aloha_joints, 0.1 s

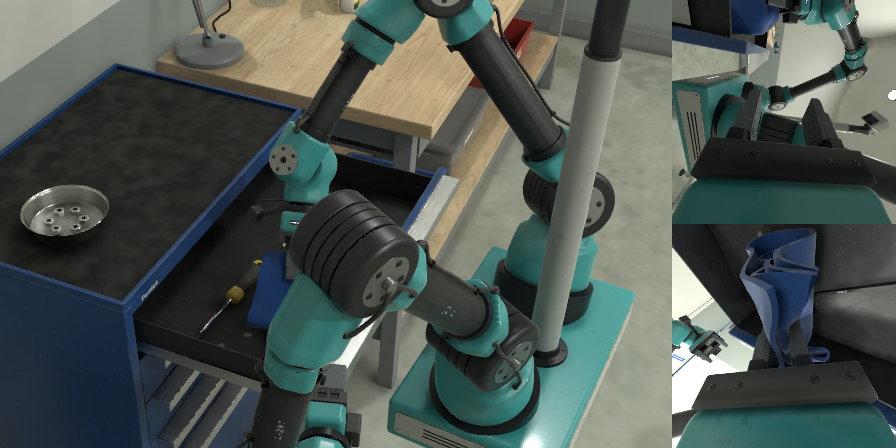R joints -40 40 117 40 30 -3, 376 140 95, -22 54 -81, 9 -82 -57, 15. L joints 68 18 134 43 92 -78, 176 395 149, 38 -93 1, 0 1 100, 53. Camera -277 1285 1201, 36 -71 -60, -88 -47 2
[1.183, 0.320, 2.336, 0.746, 1.608, -1.364, 0.56, -0.692, 0.702, 2.050, 0.698, 0.516, -0.058, 0.16]

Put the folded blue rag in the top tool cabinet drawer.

[1.183, 0.320, 2.336, 0.746, 1.608, -1.364, 0.56, -0.615, 0.718, 2.074, 0.788, 0.515, -0.226, 0.09]
